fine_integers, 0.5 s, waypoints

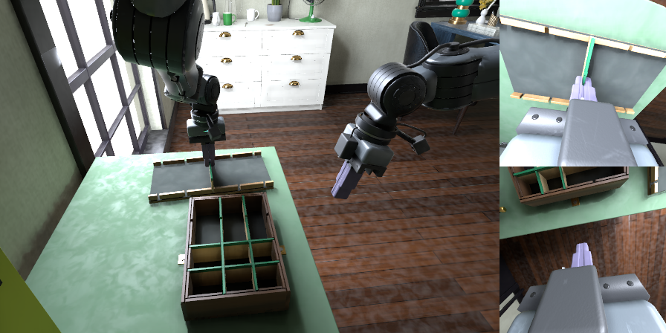R 125 29 148, 0 26 -97, 100 0 0, 0. L 407 290 53, 0 0 -100, 7 -100 0, 4. Camera -300 254 518, 82 -9 -57, -11 -99 0
12521,2938,14835,-20801,-20850,-2677,0,40677,29032,5309,-31384,-1136,-45,426

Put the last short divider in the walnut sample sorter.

12515,2929,14822,-20822,-20831,-2673,0,40420,28962,12223,-31396,-863,-34,26
